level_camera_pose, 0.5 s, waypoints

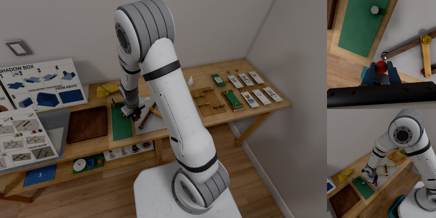R -152 681 450, -1 100 0, 73 1 69, 26. Base. Head -14 53. Camera 803, 0 80 60, 100 0 0
R462670362499600500573501569026 B500500500 E500500

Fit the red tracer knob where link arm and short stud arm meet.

R507673373500600500558500581020
